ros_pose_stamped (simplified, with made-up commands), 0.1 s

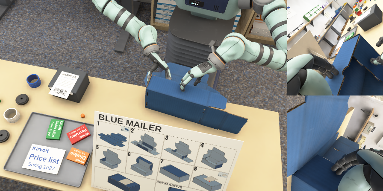R 586 -82 848, 91 2 -41, -2 100 0, 48, tips 13 9 105, 18 69 105, 4 71 105. L 602 46 917, 22 -18 -96, -73 62 -28, 51, tips 12 -8 104, 18 -70 105, 3 -74 105. Base. Camera 1193 69 1717, -52 -17 -84, -34 94 2
right_pose: {position: {x: 0.5862, y: -0.0821, z: 0.8480}, orientation: {x: -0.007, y: 0.841, z: 0.006, w: 0.541}}
right_gripper: {position: 0.0482}
right_thumb: {thumb_x: 0.0131, thumb_y: 0.0093, thumb_z: 0.1047}
right_index: {index_x: 0.0176, index_y: 0.0693, index_z: 0.1051}
right_middle: {middle_x: 0.0043, middle_y: 0.0709, middle_z: 0.1049}
left_pose: {position: {x: 0.6021, y: 0.0462, z: 0.9168}, orientation: {x: -0.414, y: 0.899, z: -0.128, w: 0.062}}
left_gripper: {position: 0.0512}
left_thumb: {thumb_x: 0.0124, thumb_y: -0.0084, thumb_z: 0.1041}
left_index: {index_x: 0.0175, index_y: -0.0700, index_z: 0.1052}
left_middle: {middle_x: 0.0029, middle_y: -0.0743, middle_z: 0.1054}
base: {forward: 0.0000, left: 0.0000, turn_left: 0.000}

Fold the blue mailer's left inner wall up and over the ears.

right_pose: {position: {x: 0.5974, y: -0.0801, z: 0.8473}, orientation: {x: 0.004, y: 0.841, z: -0.001, w: 0.540}}
right_gripper: {position: 0.0447}
right_thumb: {thumb_x: 0.0131, thumb_y: 0.0113, thumb_z: 0.1046}
right_index: {index_x: 0.0176, index_y: 0.0663, index_z: 0.1051}
right_middle: {middle_x: 0.0032, middle_y: 0.0697, middle_z: 0.1050}
left_pose: {position: {x: 0.6026, y: 0.0460, z: 0.9083}, orientation: {x: -0.414, y: 0.901, z: -0.119, w: 0.054}}
left_gripper: {position: 0.0369}
left_thumb: {thumb_x: 0.0129, thumb_y: -0.0088, thumb_z: 0.1042}
left_index: {index_x: 0.0171, index_y: -0.0705, index_z: 0.1052}
left_middle: {middle_x: 0.0038, middle_y: -0.0653, middle_z: 0.1064}
base: {forward: 0.0001, left: 0.0000, turn_left: 0.000}
